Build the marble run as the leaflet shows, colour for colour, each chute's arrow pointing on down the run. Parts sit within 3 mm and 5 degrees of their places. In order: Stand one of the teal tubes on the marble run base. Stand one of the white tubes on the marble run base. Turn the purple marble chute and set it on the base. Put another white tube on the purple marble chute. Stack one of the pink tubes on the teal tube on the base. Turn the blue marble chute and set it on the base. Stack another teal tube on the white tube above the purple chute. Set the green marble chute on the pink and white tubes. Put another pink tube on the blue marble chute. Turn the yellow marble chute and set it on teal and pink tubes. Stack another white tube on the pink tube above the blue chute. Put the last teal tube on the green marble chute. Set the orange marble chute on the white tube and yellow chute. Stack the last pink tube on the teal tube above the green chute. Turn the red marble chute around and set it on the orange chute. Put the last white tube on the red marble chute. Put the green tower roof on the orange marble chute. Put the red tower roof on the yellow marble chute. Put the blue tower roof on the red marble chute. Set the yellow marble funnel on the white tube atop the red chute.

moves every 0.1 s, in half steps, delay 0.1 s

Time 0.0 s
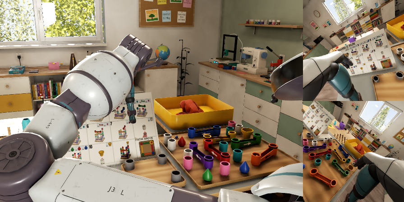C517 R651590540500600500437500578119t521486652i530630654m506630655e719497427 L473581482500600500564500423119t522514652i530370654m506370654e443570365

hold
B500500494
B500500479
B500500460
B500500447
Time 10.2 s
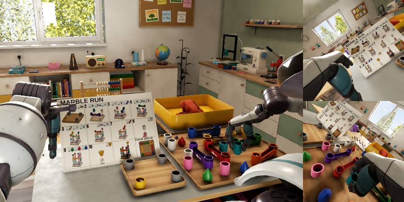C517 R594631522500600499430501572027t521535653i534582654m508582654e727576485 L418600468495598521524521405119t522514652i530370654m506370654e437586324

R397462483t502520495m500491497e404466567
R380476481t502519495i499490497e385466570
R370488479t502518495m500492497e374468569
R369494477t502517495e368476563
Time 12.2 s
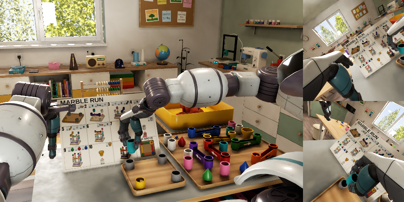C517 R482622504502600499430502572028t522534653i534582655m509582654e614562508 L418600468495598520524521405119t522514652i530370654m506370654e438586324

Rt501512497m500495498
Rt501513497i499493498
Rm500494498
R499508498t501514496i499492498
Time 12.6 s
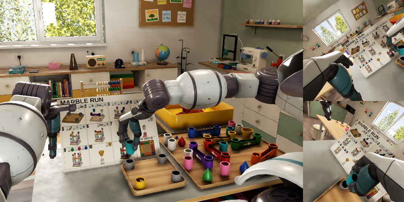C517 R481623504501600499430501572028t522534653i533582655m509582654e613563508 L418600468495598520524521405119t522514652i530370654m506370654e438586324

R495526496t502515496
R494538496
R495538498t502516496i499491498m500493498
R498528501
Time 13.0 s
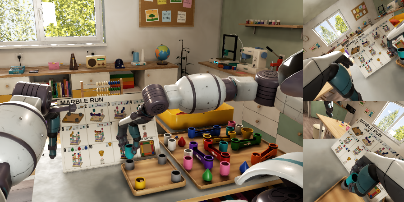C517 R480628503501600499430501572028t522534653i534582655m509582654e612565508 L418600468495598520524521405119t522514652i530370654m506370654e438586324

R502522499
R502514499m500493497
R500512500e500500500
R500510500
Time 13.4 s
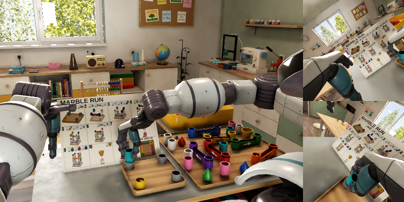C517 R480632503501600499430501572028t522534653i534582655m509582654e612568508 L418600468495598520524521405119t522514652i530370654m506370654e438586324

R500510500
R500506500
hold
hold
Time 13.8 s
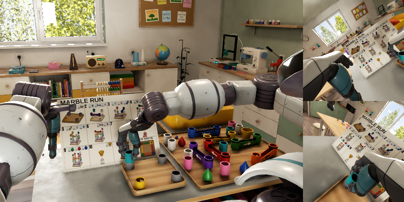C517 R480634503501600499430501572028t522534653i534582655m509582654e612568508 L418600468495598520524521405119t522514652i530370654m506370654e438586324

Rt501508498i499496499m500497499
Rt499500500i500499500m500499500
Rt500499500i500501500m500501500
hold
Rt501500500i500501500m500501500
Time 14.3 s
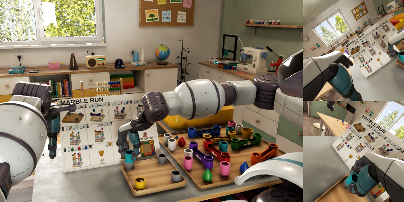C517 R480634503501600499430501572031t522532653i534583655m509583654e612568508 L418600468495598520524521405119t522514652i530370654m506370654e438586324

R500498500t500499500i500501500m500501500
R500482500t500495500i500506500m500505500
R503464501500502500500t500493500i499508500m500508500
R516446505t500495500i499505500m500506500
R535444511500504500500t500498500m500502500e531466504
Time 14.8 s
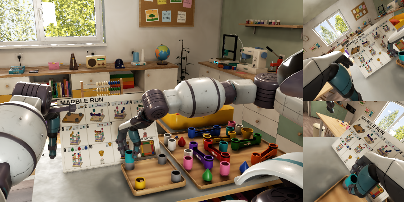C517 R480630503501600499431501572041t522528653i534589655m509588654e612567508 L418600468495598520524521405119t522514652i530370654m506370654e438586324

R566456523500508500500e562466511
R592472531499514498500e580476515
R612494535499518498500e599490519
R618508536499520498500e603498517
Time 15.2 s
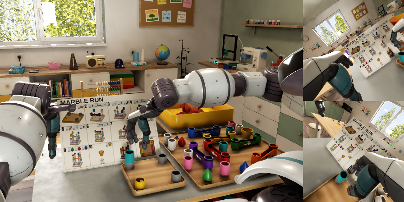C517 R492621507501600500435501576045t522525653i533591655m509591654e623561510 L418599468495598521524521405119t522514652i530370654m506370654e438585324

R617512539499522498500e603500512
R617514539499522498500e601508509
R617514539499522498500e601508504
R619520538499522498500e601510500
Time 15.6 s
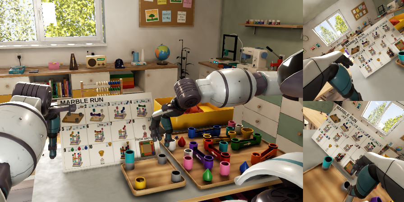C517 R515623515500600500446500584045t522525653i533591655m509591654e644561513 L418600468495598521524521405119t522514652i530370654m506370654e438586324

R606520535501518497500e593512497
R590524530501514497500e576512495
R562526520e554510495
R538524512499504498500
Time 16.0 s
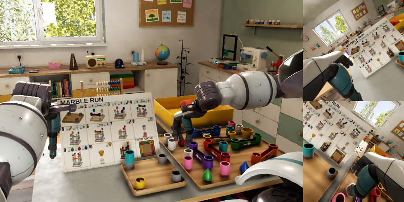C517 R537627521500600500457500590045t522525653i533591655m509591654e663564513 L418600468495598521524521405119t522514652i530370654m506370654e438586324

R516514505
hold
hold
hold
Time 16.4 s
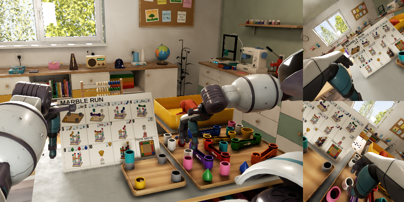C517 R542630523501600499459501591045t522525653i533591655m509591654e668565512 L418600468495598520524521405119t522514652i530370654m506370654e438586324

R500518500
R500538500
R500552500
R498550501e495518503
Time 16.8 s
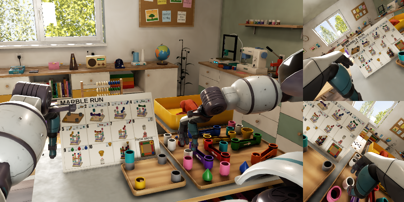C517 R542633523501600499459501591045t522525653i533591655m509591654e667567512 L418600468495598521524521405119t522514652i530370654m506370654e438586324

R500538500e496514502
R499526498e496512502
R502514499500502500500e498506501
R500504500e496500500
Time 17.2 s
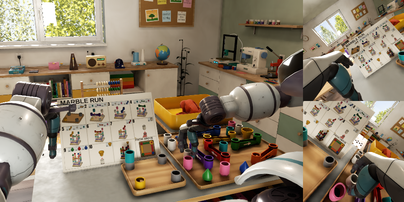C517 R542641523501600499459501591045t522525653i533591655m509591654e666571513 L418600468495598520524521405119t522514652i530370654m506370654e438586324

hold
hold
hold
Rt500504500i500496500m500497500
Rt500506500i500494500m500494500
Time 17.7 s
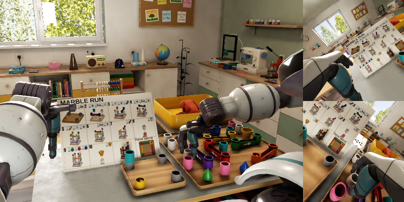C517 R542642523501600499460501592045t522525653i533591655m509591654e666571513 L418600468495598520524521405119t522514652i530370654m506370654e438586324

Ri500494500m500491500
Rt500505500i500494500m500496500
Rt500504500i500495500m500496500
Rt500505499i500497499m500498499
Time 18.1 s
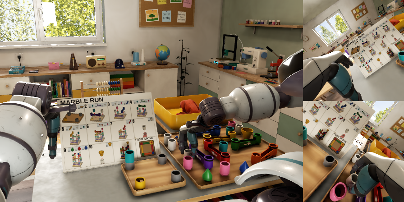C517 R542642523501600499460501592032t522531653i533584655m509583654e666571513 L418600468495598520524521405119t522514652i530370654m506370654e438586324

Rt501515496i499493498m500493498
R500498500t501520494i499492497m500491496
R497482499t501517495m500492497
R490462498t501517496i499491498m499490497
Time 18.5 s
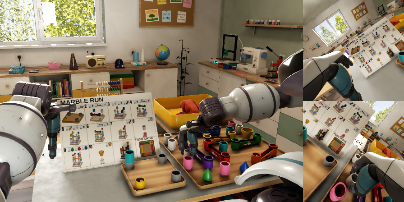C517 R542642523501600499460501592028t522534653i534582654m509583654e666571513 L418600468495598520524521405119t522514652i530370654m506370654e438586324

R471442492500504500500
R450432485500510500500e440458502
R423430477500516500500
R407438472500518500500t502516496m500492497
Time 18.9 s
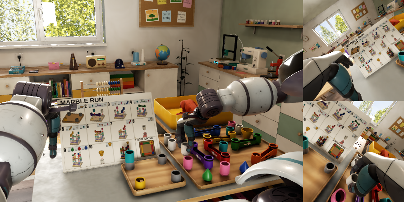C517 R537632521501600499463501593028t521533653i534581655m508582654e661566513 L418600468495598520524521405119t522514652i530370654m506370654e438586324

R406454470500516500500t501515496i499492498e385470496
R420470476502514499500t501516496e399476491
R444488484502510499500t502517496e431486493
R465502489
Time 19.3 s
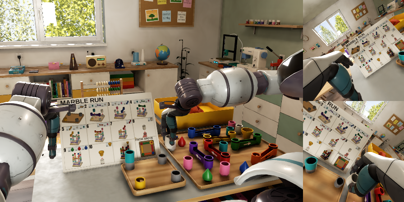C517 R519622516501600499473501596028t522533653i534581655m508582654e640559512 L418600468495598520524521405119t522514652i530370654m506370654e438586324

R485506497
Rt501511497i499494498m500494498
hold
R500500500t501511498
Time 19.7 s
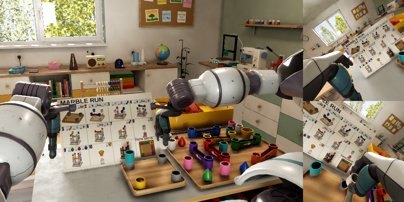C517 R515622515502600500475501597028t522533653i534581655m508582654e634559512 L418600468495598520524521405119t522514652i530370654m506370654e438586324

Rt501512497
R497510499t501514497m500493498
R493528499i499494499
R492540497
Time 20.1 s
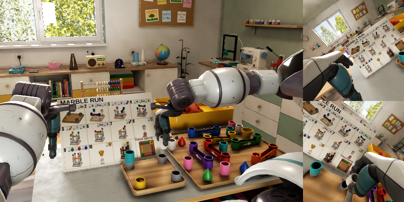C517 R514622515501600500475501597028t522533653i534581654m509582654e634560512 L418600468495598520524521405119t522514652i530370654m506370654e438586324

R495540498
R497530499e496512502
R500522500e498508501
R500516500t501512497m500494497e500502500
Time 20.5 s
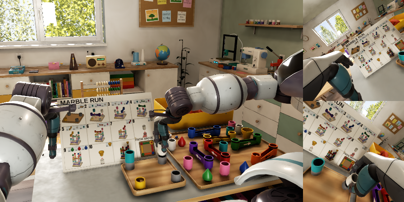C517 R513630515501600500475501597028t522533653i534581655m509582654e632564512 L418600468495598520524521405119t522514652i530370654m506370654e438586324

R500510500m500494498e500500500
R502512499e498508501
R500512500e504510503
R498506501
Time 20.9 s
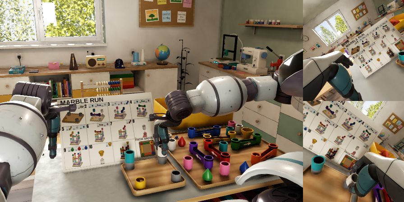C517 R513633515502600500475501597028t522533653i534581655m509582654e632565512 L418600468495598520524521405119t522514652i530370654m506370654e438586324

hold
Rt501514497m500493498
Rt502516496i498492498m500492497
Rt502517496
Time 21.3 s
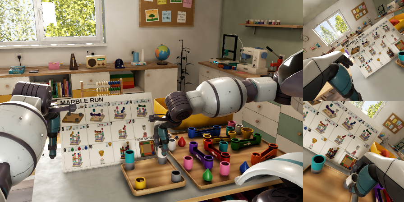C517 R513634515501600500475500597028t522533653i534581655m509582654e632565512 L418600468495598521524521405119t522514652i530370654m506370654e438586324

Rt501513497i499494498m500494498
Rt500504499i500498499m500498499
Rt500499500i501500500m500501500
Ri500501500
Rt500499500i500501500m500501500
Ri500501500m500501500
R500498500t500497500i500503500m500503500
R502482499t500493500i500509500m500507500
R505462502500504500500t500499500i500502500m500502500
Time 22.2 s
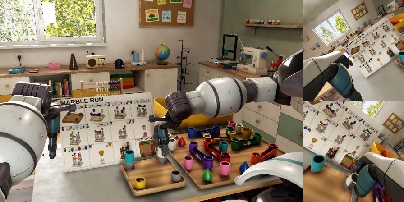C517 R513634515501600500475501597034t521530653i534584655m509585654e632565512 L418600468495598520524521405119t522514652i530370654m506370654e438586324

R518450504500512500500t500502500m500499500
R533454508500524500500t500504500i499496500m500497500e514470497
R550466510500540500500e510472497
R559478515500554500500i500499500e504480495
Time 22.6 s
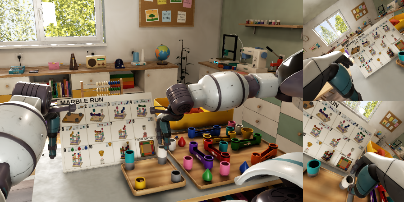C517 R517626515501600500483500599036t522530653i534586655m509586654e634561512 L418600468495598521524521405119t522514652i530370654m506370654e438586324

R562492515499564498500e496490497
R561502514499568498500e488464490
R557506511498570496500e481430481
R557506511500572496500e478418475
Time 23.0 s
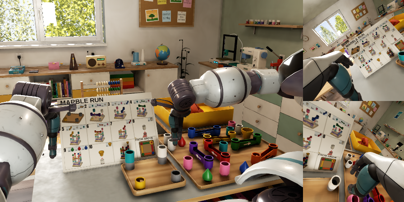C517 R529623518500600499524501597035t522530653i534585655m509586654e635557511 L418599468495598521524521405119t522514652i530370654m506370654e438586324

R556504512501572497500e481428476
R558508513501572497500e484450481
R559512515499570498500e490462485
R560514516498568496500e496470488
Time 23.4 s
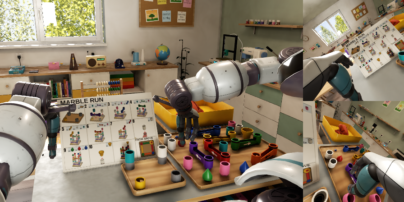C517 R540624520500600500567500574035t522530653i534585655m509586654e632543507 L418600468495598521524521405119t522514652i530370654m506370654e438586324

R559516515498562496500e505490497
R556518512499552498500e511492499
R543522509499536498500e507488496
R527520509499522498500e502486495
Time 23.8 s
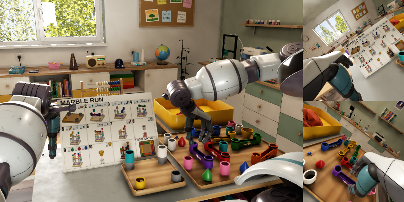C517 R550627522501600499590500544035t522530653i534585655m509586654e633540506 L418600468495598521524521405119t522514652i530370654m506370654e438586324

R513514503499510498500e498492496
hold
hold
hold
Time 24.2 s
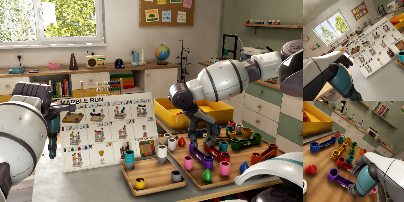C517 R555630524501600499595499531035t522530653i534585655m509586654e633538505 L418600468495598520524521405119t522514652i530370654m506370654e438586324

R501516502
R499534503500502500500
R499548503
R499550503
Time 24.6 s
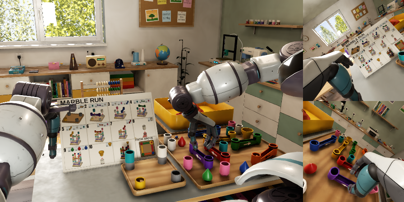C517 R556633524501600499595499530035t522530653i534585655m509586654e633540506 L418600468495598521524521405119t522514652i530370654m506370654e438586324

R500544500
R502536499
R502524499
R500514500
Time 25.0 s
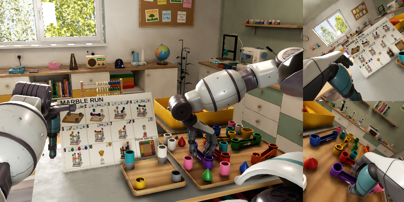C517 R556642524501600499595499530035t522530653i534585655m509586654e631545508 L418600468495598520524521405119t522514652i530370654m506370654e438586324

hold
R500502500
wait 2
Rt500503500i500497500m500497500
Rt500506500i500495500m500494500
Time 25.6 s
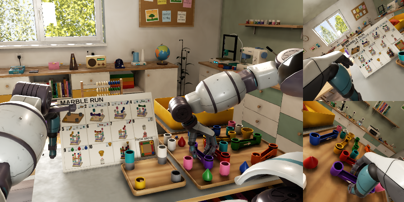C517 R556644524501600499595499530035t522530653i534585655m509586654e631546508 L418600468495598520524521405119t522514652i530370654m506370654e438586324

Rt500509500i500495500
Rt500504500i500495500m500496500
Rt500503500i500495500m500496500
Rt500505499i499497499m500498499
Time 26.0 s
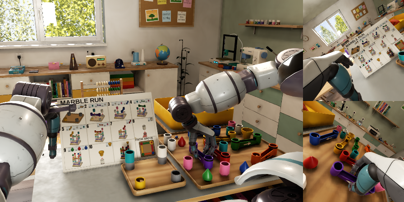C517 R556644524501600499595499530023t522537653i534580655m509580654e631546508 L418600468495598520524521405119t522514652i530370654m506370654e438586324

Rt502518495i498492497m500493497
R500498500t503529489i498488495m499488494e494492496
R499480498t503528490i498487496m499488495
R496458493502498499500i498486496m499487495
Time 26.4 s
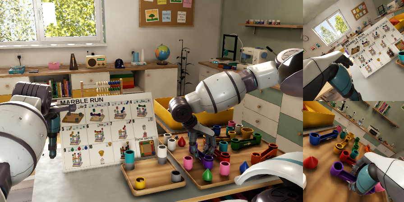C517 R556644524501600499595499530019t522539653i533579654m509579654e631546508 L418600468495598520524521405119t522514652i530370654m506370654e438586324

R491440473500488500500t503528490i498484495m500486495
R486436451500476500500t503527490i498485495
R479444432500462500500t502526491m499487495e500456482
R469456422500450500500t502525491i498487496m499488495e490458480
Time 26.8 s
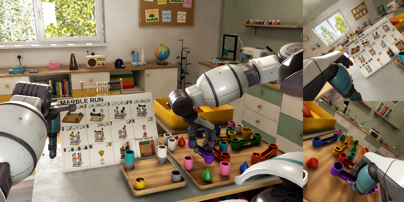C517 R554634519501600499593499537019t522539653i534579654m509579654e632539506 L418600468495598520524521405119t522514652i530370654m506370654e438586324

R462470421500442500500t502524492e485462480
R458478423500438500500t502523492i499488496m499489495
R454482429500436500500t502522493m499489496
R450486433499434498500
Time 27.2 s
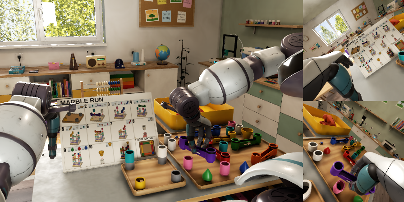C517 R547627504501600500572499569019t522539653i534579654m509579654e630532502 L418600468495598520524521405119t522514652i530370654m506370654e438586324

R447486440498434501500e485482488
R442486444498434501500t502522493i498489497e487482489
R437484447498436501500e488494495
R432486452498436501500e490528512
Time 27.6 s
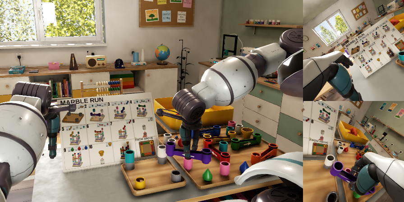C517 R536624492502600500534499594019t522539653i534578654m509579654e626528499 L418600468495598520524521405119t522514652i530370654m506370654e438586324

R426490457499438503500t502521494m499490496e488538515
R420492462499440503500e482526509
R417496466499446503500t502520494i499489497e473514500
R423500472499456503500i499490497e470512498
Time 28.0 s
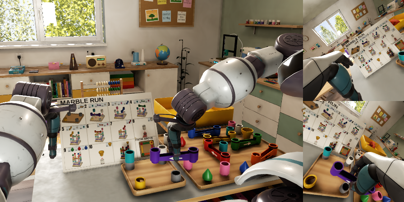C517 R522622482502600500491500600019t522539653i533579655m508579654e622532501 L418600468495598520524521405119t522514652i530370654m506370654e438586324

R441512481499470503500t502519494m500491496e476516501
R462516492499484503500t501518494
R481514498499492503500
hold
